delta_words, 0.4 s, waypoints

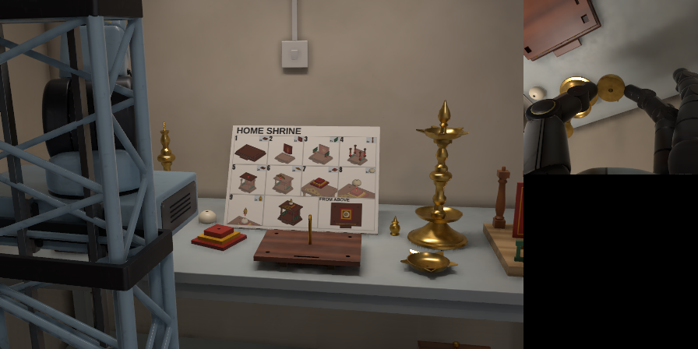R -470 300 1567, 0 100 0, -79 0 61, 38, tips 0 -31 176, 30 95 176, 0 29 177, -30 94 176. Camera 521, -1 25 97, 100 2 0

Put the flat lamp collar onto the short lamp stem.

R right 88 up 115 away 23 cw 15 close 15t500512497i500500500m500483495r500500500
